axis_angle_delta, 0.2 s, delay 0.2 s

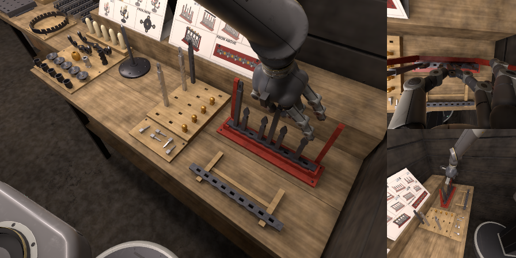R 637 -276 193, 30 -14 -94, -20 -98 8, 12, tips 0 -20 175, 30 95 176, 0 15 178, -30 95 176. Base. Camera 170 -303 668, 52 33 -79, 47 -88 -6

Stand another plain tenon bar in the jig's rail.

position: 0.1 0.2 4.0; gripper: 2.6; thumb: 0.0 -0.6 0.0; index: 0.0 2.0 -1.1; middle: 0.0 0.8 0.0; ring: 0.0 1.7 -0.9
base: 0.0 0.0 0.0
